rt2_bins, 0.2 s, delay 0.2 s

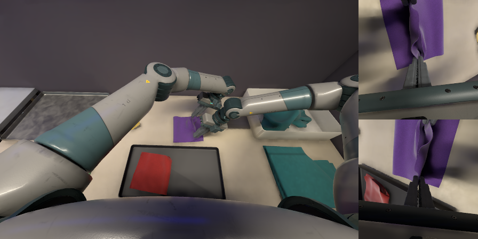R 458 -84 48, -3 49 -87, 6 -87 -49, 4. L 595 -77 47, -4 49 -87, -5 87 49, 2. Base. Camera 128 -1 679, 56 2 -83, 3 -100 0

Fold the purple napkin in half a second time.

0 128 128 128 128 128 128 242 128 128 128 128 129 128 250 128 128 128
